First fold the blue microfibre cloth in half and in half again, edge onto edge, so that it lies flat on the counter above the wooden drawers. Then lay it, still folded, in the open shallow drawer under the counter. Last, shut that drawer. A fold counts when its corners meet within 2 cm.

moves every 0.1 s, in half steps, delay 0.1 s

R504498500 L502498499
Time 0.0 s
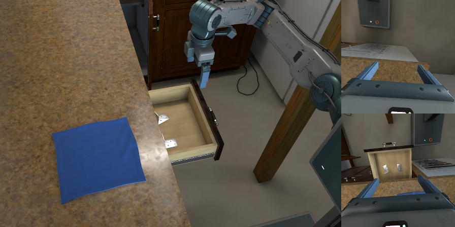C551 R534687444500600500528500404110e593666504 L580698232500600500528500404110e649586226

R504494500e500500500 L502494499
R503486501e500490500 L502486499e496488502
R503472501e500478500 L504474498e497476499
R503458501e500462500 L504458498e497460499
R504442500e491466495 L504444500e498448501
R504430500e480482490 L504430500e502438504
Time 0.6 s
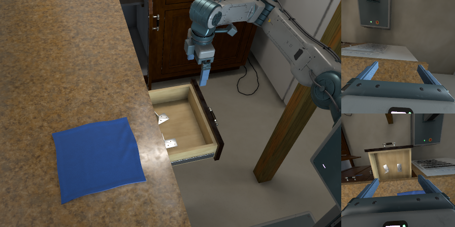C551 R534684444500600500528500404110e593663504 L580695232500600500528500404110e649583226

R504424500e480474492 L503426501e503434505
R503430501e486464494 L502428499e500434504
R503432501e494448496 L502430499e499436503
R504434498e496444497 L502434499e498436501
R504434498e497442499 L502436499e496436502
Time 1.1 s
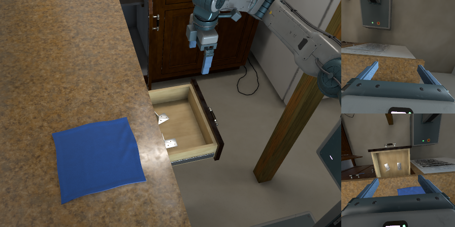C551 R534671444500600500528500404110e591655502 L580682232500600500528500404110e650570226

R504432500e497440499 L504434498e496436502
R504434500e497440499 L504436498e496436502
R503434501e499440498 L502434499e498436501
R503434501e497440499 L502434499e496436502
R503432501e497440499 L502432499e498436501
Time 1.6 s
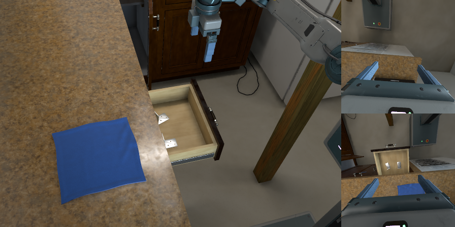C551 R534658444500600500528500404110e591643502 L580670232500600500528500404110e650558226

R504434500e497440499 L502434499e496436502
R504434500e497440499 L504434498e498436501
R504438500e496446497 L504440500e496438500
R504448500e515412508 L504448500e492444497
R504462500e518420509 L503462501e490456498
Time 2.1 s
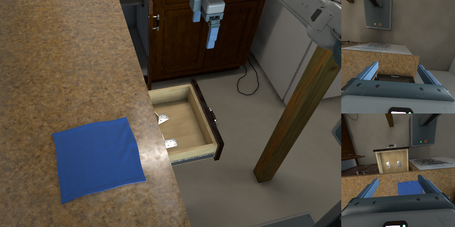C551 R534646444500600500528500404110e591631502 L580658232500600500528500404110e650546226

Re514442506 L502478499
hold
hold
hold
R503496501
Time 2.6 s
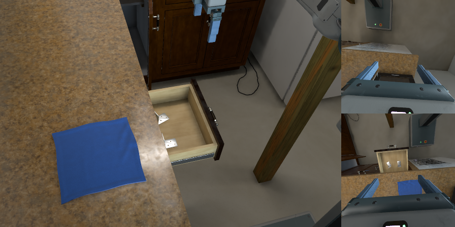C551 R534642444500600500528500404110e593621504 L580653232500600500528500404110e649540226

hold
hold
hold
R500498500
R488502503497500504500e494508496
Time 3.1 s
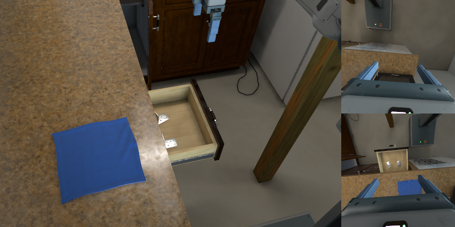C551 R534641444500600500528500404110e593621503 L580653232500600500528500404110e649540226

R470508508496500506500e492522497
R452516512494502510500e490526494
R435524516494502514500e475558485
R416532519493502517500e465582479
R400542524491502518500e457596467
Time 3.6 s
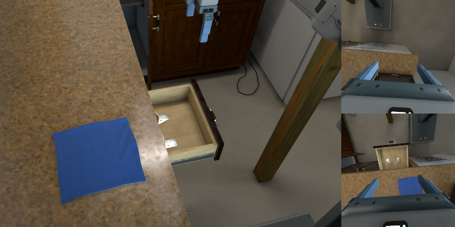C551 R528644445496600497527498404110e591626502 L580653232500600500528500404110e649540226

R390554525491504518500
R381570525493506517500
R378584524494506514500
R380598518496506511500
R384614509
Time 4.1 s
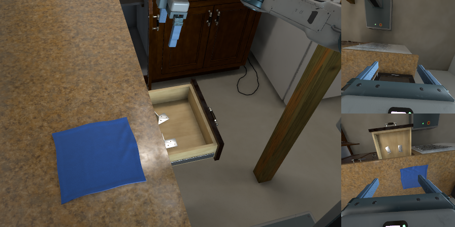C551 R506654450485599491525495403110e582646494 L579653232500600500528500404110e649540226

R393626499
R403638487504502498500
R416642474506500495500
R430644461509496491500
R443640447510494488500
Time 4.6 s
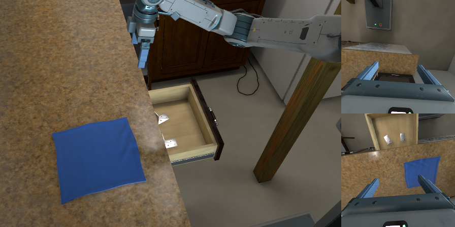C551 R485678450484598491523495403110e570669475 L579653232500600500528500404110e649540226

R455632440511490486500
R469620435510490484500
R479606434508488485500
R488588439509488487500
R493570448508490489500
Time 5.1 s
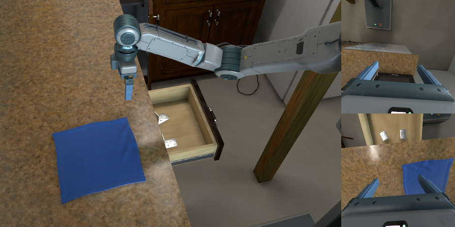C551 R476704440494600496528498404110e563683452 L579653232500600500528500404110e650540226

R498550459507492492500
R500532473504494494500
hold
hold
hold
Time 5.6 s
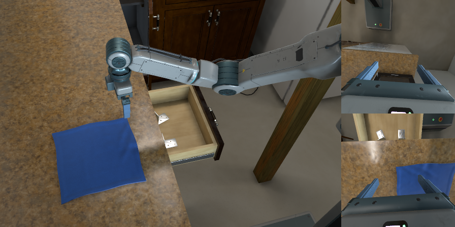C551 R475714432500600500534500406110e561687442 L580653232500600500528500404110e650540226

hold
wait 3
R504494500
hold
hold
hold
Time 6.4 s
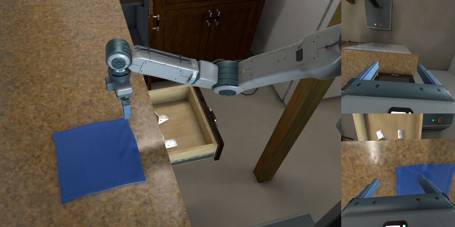C551 R475714432500600500534500406110e561687442 L580653232500600500528500404110e650540226

hold
R503512501500500500460
R500530500500502500460
R500554500500502500460
R498570501501502502460
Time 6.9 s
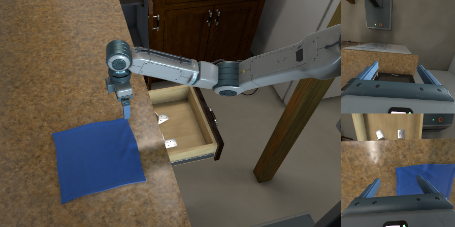C551 R475717432500600500533500406092e561688441 L580653232500600500528500404110e650540226

R499582503501502502470
R499584503
R500574500
R500562500
R502546499
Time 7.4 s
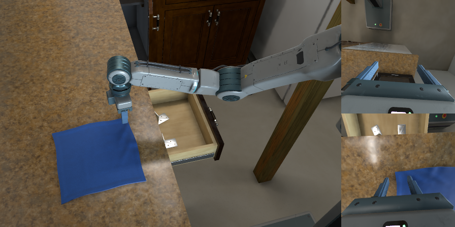C551 R475732432500600500533500405051e564691439 L580653232500600500528500404110e650540226

R503530501500500500490
R503516496
R505506493500500500489
R506502488
R506502486500500500490
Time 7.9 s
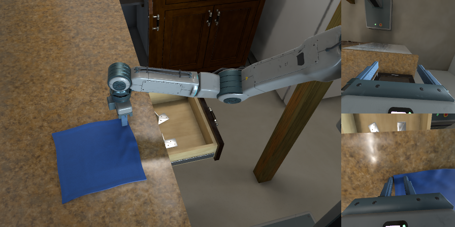C551 R475737431500600500532500405030e565693438 L580653232500600500528500404110e650540226

R507502483500500500490
R507502483500500500490
R507502483500500500490
R508502485500500500495
R507502488500500500495
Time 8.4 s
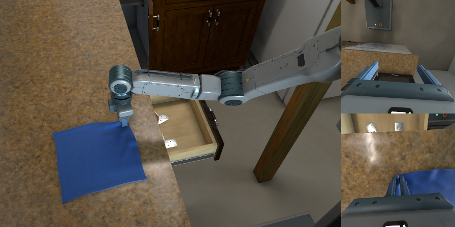C551 R476737428500600500533500405006e565694436 L580653232500600500528500404110e649540226

R506504495
hold
R504500498
R506484490500500504490
R512464479498500510500
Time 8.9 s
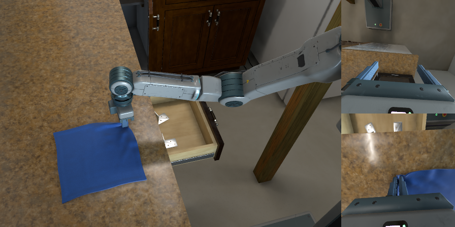C551 R476737427500600500533500405004e566694436 L580653232500600500528500404110e649540226

R517436461499500516500
R522414449499500521500
R525402437500500522500
R528402429498500523500
R530406421500500522500
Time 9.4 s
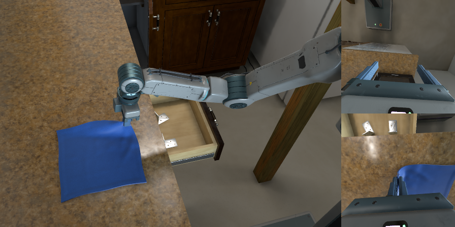C551 R479724419488599500532504405004e570697437 L580653232500600500528500404110e650540226

R532418415499500521500
R531434418499500516500
R528452429499500512500
R518470451
R512484474
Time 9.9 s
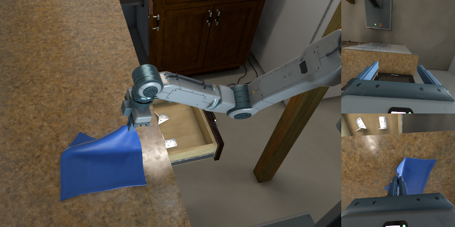C551 R485711404476597499532507405004e573701429 L580653232500600500528500404110e649540226

hold
hold
hold
hold
R513502480500502500500
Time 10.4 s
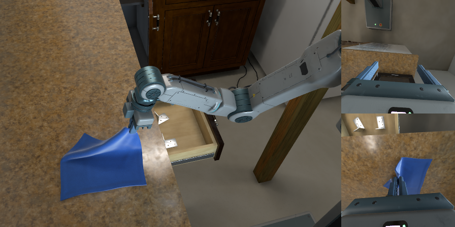C551 R485710402476597499532507405004e573702426 L580653232500600500528500404110e649540226

R526510456499504498500
R539524430499506494500
R546536411497506490500
R541556407497508484500
R534574410498508479500
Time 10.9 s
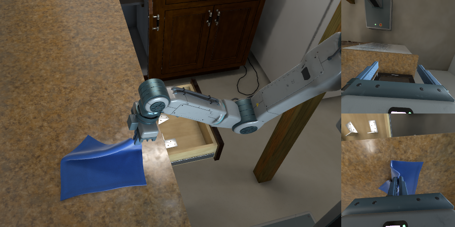C551 R491713391479598499529505405004e576706418 L580653232500600500528500404110e650540226

R525588428499508476500
R516590446499508476500
R508578467500506482500
R504558480500504487536
R503536492
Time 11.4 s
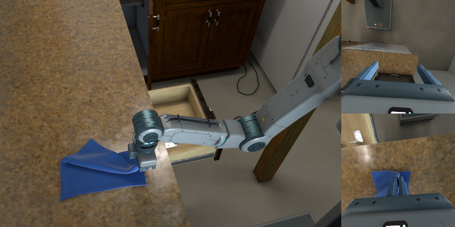C551 R494729379493600499525501403004e579708403 L580653232500600500528500404110e649540226

hold
hold
hold
hold
hold
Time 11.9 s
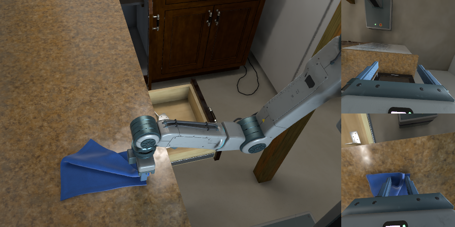C551 R495733378496600500524501403041e579708402 L580653232500600500528500404110e650540226

hold
R501496502
R502486499498500501500
R502474499499500503507
R496458500497502504500
R484448508499504503508
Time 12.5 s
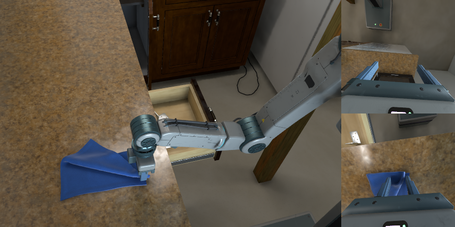C551 R495731378495600499524500403040e579708402 L580653232500600500528500404110e650540226

R457452525498508501500
R428466544501512497500
R405480561500516496500
R391488573502520495500
R385492578500520496500
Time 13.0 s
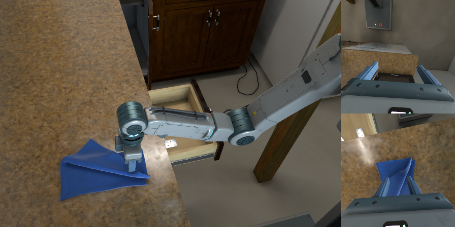C551 R484724384496600500518500402048e570702405 L580653232500600500528500404110e650540226

R384494581500522496500
R384494581499522498500
R384494581499522498500
R385494578500520500500
R388494576500520500500
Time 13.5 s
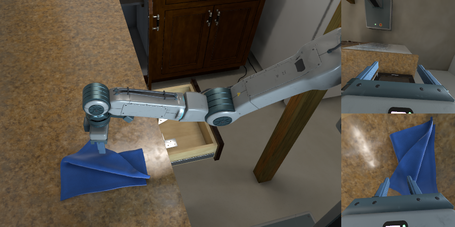C551 R461724399499600500504500400048e552686411 L580653232500600500528500404110e650540226

R406494563500516500500
R431494549500512500500
R461494530
R483494515501504502500
hold
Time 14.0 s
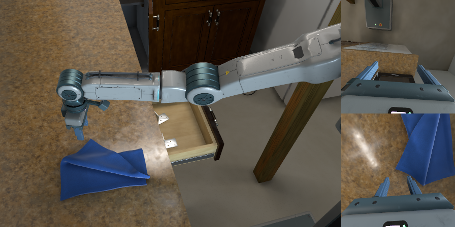C551 R445724409500600500495500400048e536663411 L579653232500600500528500404110e650540226

hold
hold
L503498501
R504500500
R511510499500502500500
R521524498500504500500
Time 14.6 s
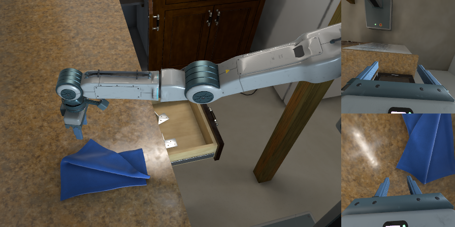C551 R444724409500600500494500400048e535662411 L580653232500600500528500404110e650540226

R532542498500508500500
R541556498500510500500
R537556498
R529552499500506500500
R518538500
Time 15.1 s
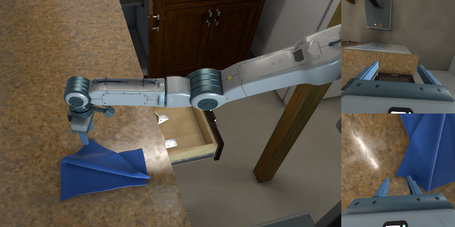C551 R449731409500600500490500401048e540671412 L580653232500600500528500404110e650540226

R511528499500502500492
R505514496
R503506492500500500481
R503502488
R502502486500500500472
